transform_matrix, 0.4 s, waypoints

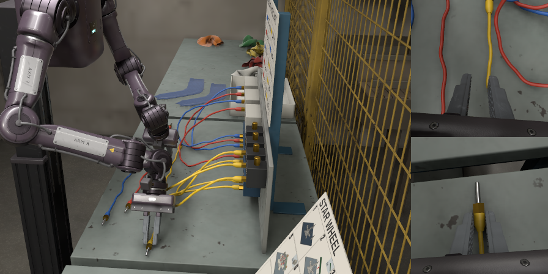R 357 -418 16, -2 -55 -84, -100 4 0, 14. L 340 20 58, 9 54 -84, 99 -16 0, 20. Base. Camera 546 -1401 771, -4 91 -42, 100 6 2
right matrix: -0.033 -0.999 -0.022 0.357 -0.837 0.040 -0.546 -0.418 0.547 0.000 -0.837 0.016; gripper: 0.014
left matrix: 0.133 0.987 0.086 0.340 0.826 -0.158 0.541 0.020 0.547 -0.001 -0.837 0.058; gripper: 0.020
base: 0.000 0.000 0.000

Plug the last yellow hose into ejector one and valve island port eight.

right matrix: 0.172 -0.973 0.151 0.357 -0.750 -0.229 -0.621 -0.418 0.639 -0.006 -0.769 0.158; gripper: 0.000
left matrix: 0.133 0.987 0.086 0.340 0.826 -0.158 0.542 0.020 0.548 -0.001 -0.836 0.058
